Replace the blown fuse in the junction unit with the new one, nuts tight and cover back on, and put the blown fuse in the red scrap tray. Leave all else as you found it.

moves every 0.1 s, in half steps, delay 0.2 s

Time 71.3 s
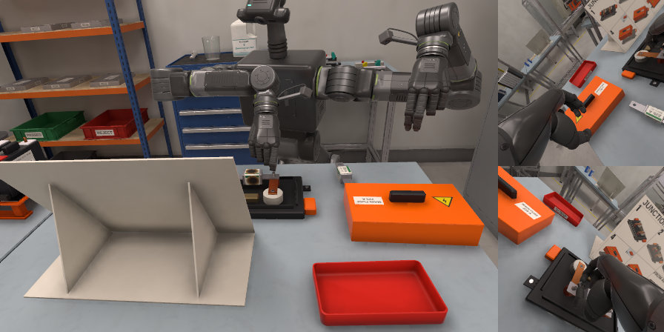C528 R510598431500600500489500401002t518535606i518558608m507545562r490543556l478542551e438551485 L590569422500600500544500590032t515476624i523430625m507430625r490460566l478461560e649569480

R493456508 Lt500508500i500492500m500492500
R475432521 Lt500507500
R451426538500504500500
R424442556500506500500 L479500505500498500500
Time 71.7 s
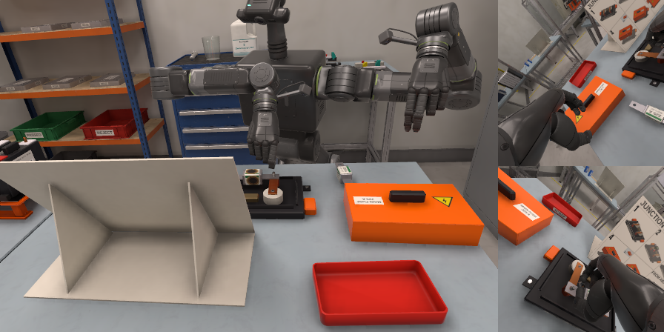C528 R509595431500600500489500401002t518535606i518558608m507545562r490543556l478542551e437550486 L590569422500600500544500590041t515481624i523425625m507424625r490460566l478461560e649569480

R410462567500508500500 L444506509500494500500
R404478571502508499500 L410512512499490498500
R401484571502508499500 L390514512499488498500
R402486570502508499500 L384516514500488500500
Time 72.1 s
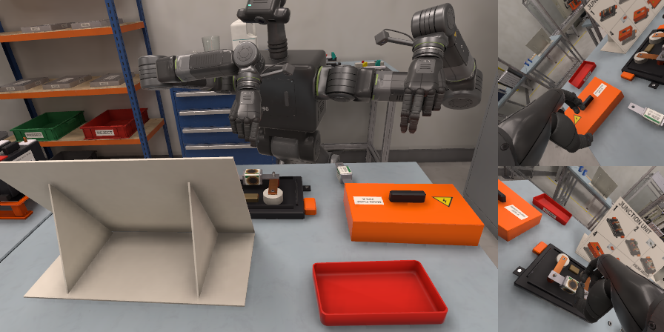C528 R497583440500600500486500401002t518535606i518558608m507545562r490543556l478542551e426544494 L586569422500600500542500591048t515484624i523422625m507422625r490460566l478461560e648568478

R404486571501508502500 L379516515500488500500
R405486573501508502500 L377518516500488500500
R405484573501508502500 L377516516498486501500e422448411
R402484573500508500500 L377518516500486503500e410446415
